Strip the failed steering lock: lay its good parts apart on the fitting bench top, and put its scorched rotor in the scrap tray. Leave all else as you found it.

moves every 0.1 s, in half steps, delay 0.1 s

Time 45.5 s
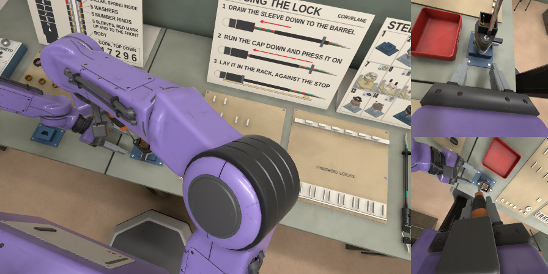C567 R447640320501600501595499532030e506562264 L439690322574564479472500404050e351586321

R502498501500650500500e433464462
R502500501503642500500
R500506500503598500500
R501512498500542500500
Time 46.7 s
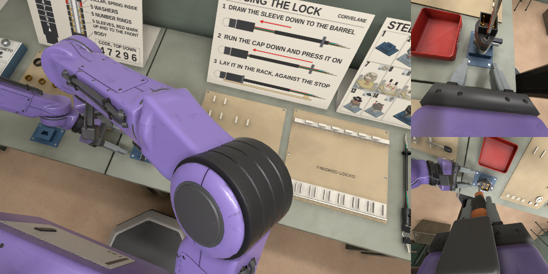C567 R447641320501600502594499533030e505562264 L439690322574564479472500404050e351586321

R500504500500348500500e554568541
R500504500498348499500
R500504500498348499500e540572540
R501504498498348499500
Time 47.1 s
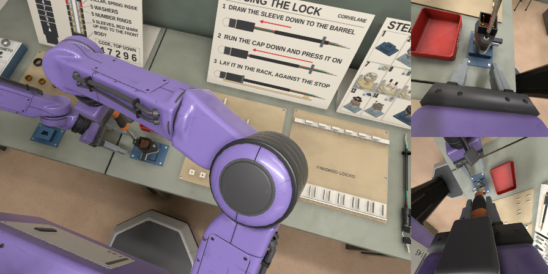C567 R446641320499600502533498594030e514572271 L439690322574564479472500404050e351586321

R501504498500348500500e528572532
R501504498499348502500
R501504498500348500500e518576529
R501504498498348499500
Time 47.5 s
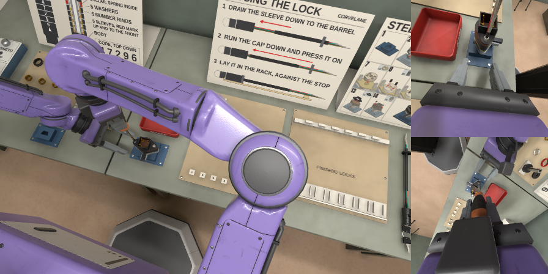C567 R446641320498600501447498585030e519584276 L439690322574564479472500404050e351586321

R503504500500348500500e504574527
R503504500498348499500
R503504500500348500500e497574523
R503504500500348500500
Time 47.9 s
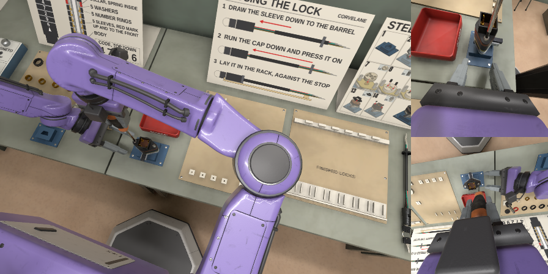C567 R446641319499600499401499511030e521595280 L439690322574564479472500404050e351586321

R502504501500348500500e491572518
R503504502500356500500
R503504502500398500500
R502504501500446500500
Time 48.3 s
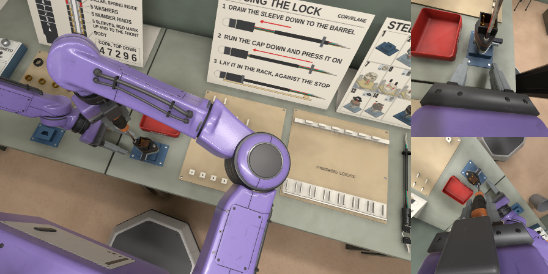C567 R447641319500600499429499430030e519606283 L439690322574564479472500404050e351586321

hold
hold
hold
R502498501e500504500
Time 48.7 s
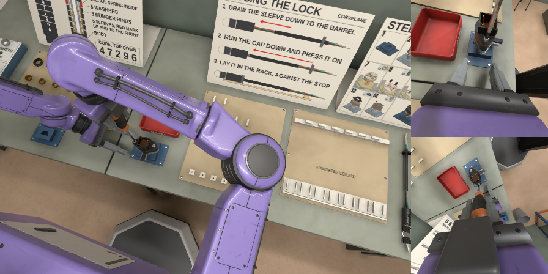C567 R447641319501600499447499415030e519609284 L439690322574564479472500404050e351586321

R502492501500506500500e496500502
R502492501500548500500
R499492502500596500500
R500496500500632500500e511440486
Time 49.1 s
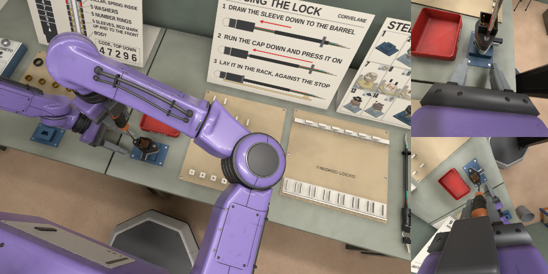C567 R447640319501600498435499424030e518608284 L439690322574564479472500404050e351586321

R500498500502646501500
R500498500502650501500e508438481
R499498502502650501500
R499498502499648502500e500434477
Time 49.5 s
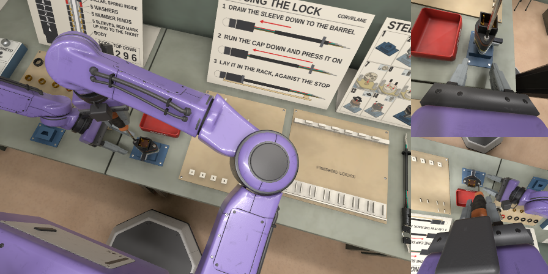C567 R447640319499600499400499501030e520597281 L439690322574564479472500404050e351586321

R499498502499648502500
R500498500499648502500e490434474
R500498500500650500500
R502498501500650500500e480436471
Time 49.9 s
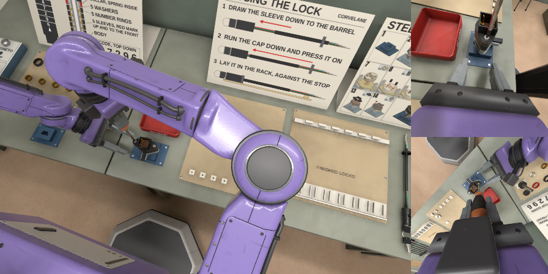C567 R446640320498600500438499578030e520585277 L439690322574564479472500404050e351586321

R502498501500650500500
R502498501500648500500e471438469
R502498501500648500500
R502498501500650500500e458440466
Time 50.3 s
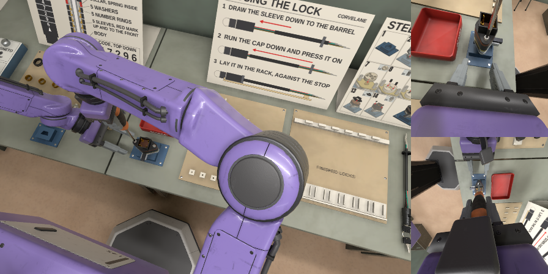C567 R447640320498600501523499597030e516574271 L439690322574564479472500404050e351586321

R502500501500650500500
R500500500500650500500
R503498500500648500500e442450461
R501498498500648500500
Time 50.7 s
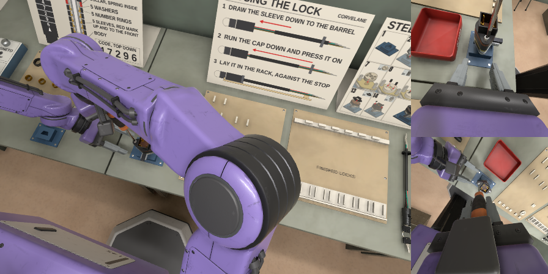C567 R447640320500600502590499543030e507563265 L439690322574564479472500404050e351586321

R503498500500648500500e439462461
R501498498500650500500
R501500498500642500500
R500506500502600501500
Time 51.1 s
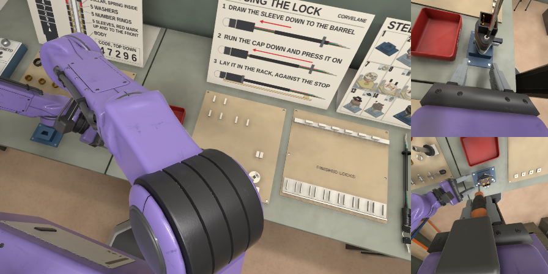C567 R447640320502600501590499456030e496556258 L439690322574564479472500404050e351586321

R500510500503542500500
R502510501500466500500e520510513
R500506500500406500500e552520531
R502504501500368500500
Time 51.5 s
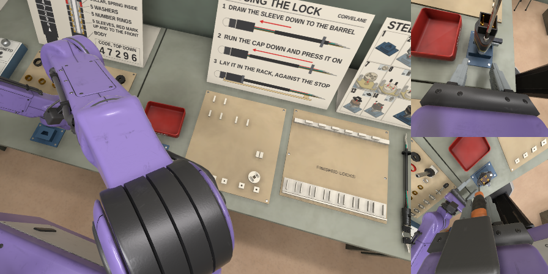C567 R447641320502600501581499441030e490554255 L439689322574564479472500404050e351586321

R502504501500352500500
R500504500498348499500e570546543
R500504500498348499500
R497504500498348499500
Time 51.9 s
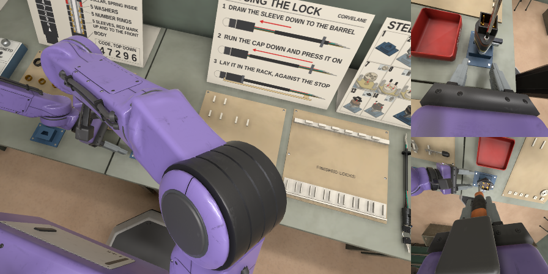C567 R447641320501600503598498522030e502559262 L439690322574564479472500404050e351586321

R500504500497348500500e559562545
R500504500497348500500
R500504500499348502500
R501504498500348500500e541570538
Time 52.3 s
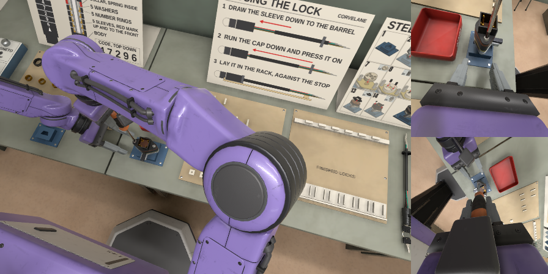C567 R446641320499600502544499590030e512569269 L439690322574564479472500404050e351586321

R500504497500348500500
R500504497500348500500e528574535
R500504500498348499500
R501504498498348499500e519576531
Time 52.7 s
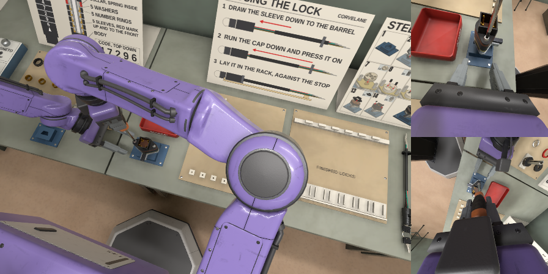C567 R446641320498600501457498590030e518580274 L439690322574564479472500404050e351586321

R501504498500348500500
R503504500500348500500e509576527
R503504500498348499500
R502504501498348499500e497574523
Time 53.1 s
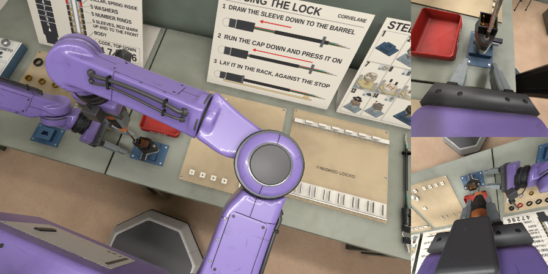C567 R446641319499600499403499523030e520591279 L439690322574564479472500404050e351586321

R502504501498348499500
R504504501499348502500
R504504501499356502500e490568515
R502504501500398500500
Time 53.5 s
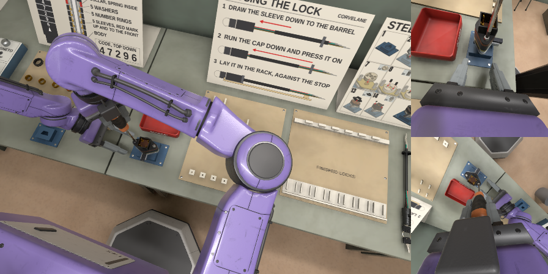C567 R447641319500600498422499438030e520602283 L439690322574564479472500404050e351586321

R502504501500444500500
hold
R502504501
hold
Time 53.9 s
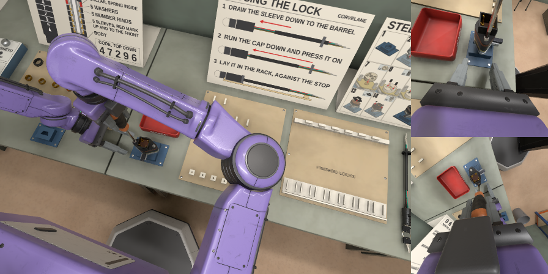C567 R447641319501600499447499415030e518608284 L439690322574564479472500404050e351586321

hold
R502498501
R502492501500508500500
R500492500500550500500
R500492500500598500500e507454491
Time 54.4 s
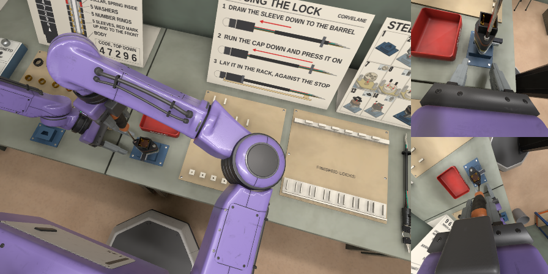C567 R447640319501600498446499416030e518608284 L439690322574564479472500404050e351586321

R500496500500632500500e512442484
R500498500502644501500
R499498502502648501500e506434479
R499498502500650500500
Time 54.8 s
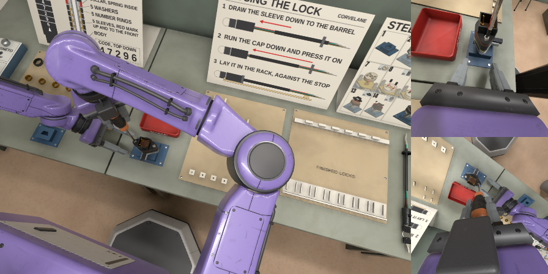C567 R447640319500600498405499467030e520599282 L439690322574564479472500404050e351586321

R499498502499650502500e497436478
R500498500500648500500
R500498500500648500500e490436474
R500498500500648500500
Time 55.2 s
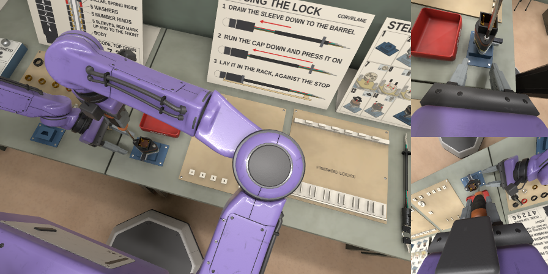C567 R446640320498600499416499554030e520587278 L439690322574564479472500404050e351586321

R502498501500650500500e480436471
R502498501500650500500
R502498501500650500500e468438467
R502498501500648500500
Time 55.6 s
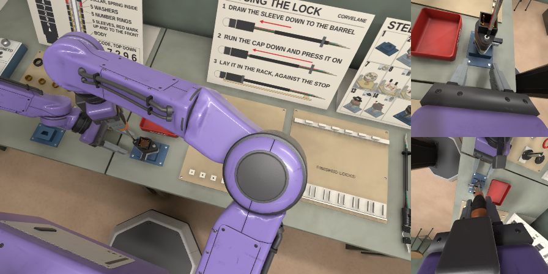C567 R446640320498600501501499600030e515573271 L439690322574564479472500404050e351586321

R502500501500648500500e457442464
R502498501500650500500
R502498501500650500500e446446462
R503498500500650500500
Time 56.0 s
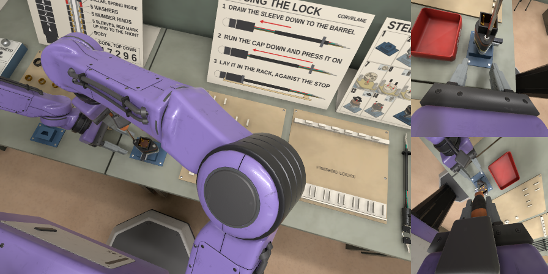C567 R447640320500600502571499570030e509565266 L439690322574564479472500404050e351586321

R501498498500648500500
R501498498500648500500e433462459
R501498498500648500500
R501500498500642500500e444478471
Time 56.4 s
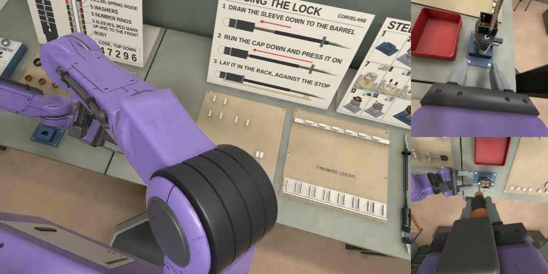C567 R447640320501600501599499488030e498557259 L439690322574564479472500404050e351586321

R502506501501600498500e470490486
R502512501501544498500
R500512500500466500500e528514520
R500506500502406501500e553522530
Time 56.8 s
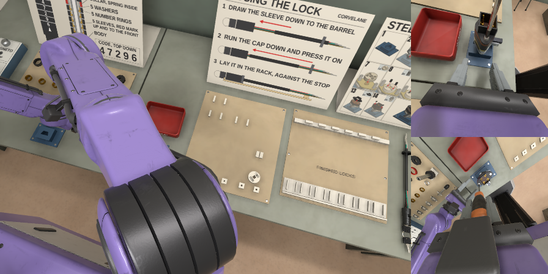C567 R447640320502600500572499431030e491554256 L439690322574564479472500404050e351586321

R500504500500366500500
R502504501500352500500
R499504502499348502500
R499504502498348499500
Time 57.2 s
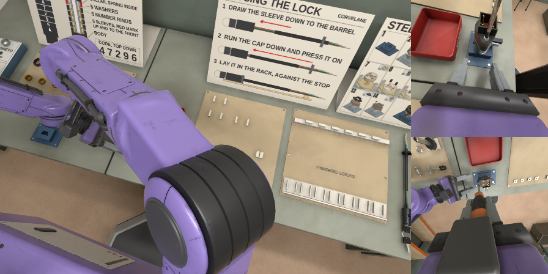C567 R447641320501600502599499489030e500558261 L439689322574564479472500404050e351586321

R498504499498348499500
R498504499500348500500e554560541
R498504499499348502500
R500504500497348500500e549570541
